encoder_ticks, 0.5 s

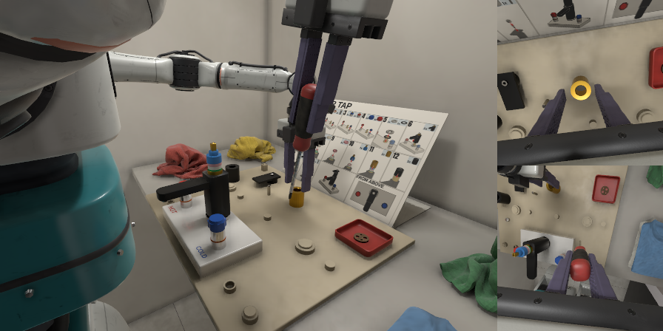R joints 115 42 -90 109 -62 88 -111, 395 -111 303, 0 21 -98, 0 -98 -21, 29. L joints 84 14 -91 63 86 -85 49, 564 83 78, 0 0 -100, 0 -100 0, 56. Torso joints 351. Base. Camera 117 -397 382, 49 79 -36, 85 -53 -2
3357,2526,1020,3285,1339,3049,782,29,3004,2206,1011,2764,3028,1080,2610,56,351,0,0,2048

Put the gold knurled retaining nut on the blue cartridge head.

3357,2526,1020,3285,1339,3049,782,0,2996,2205,1009,2760,3023,1088,2608,56,351,0,0,2048
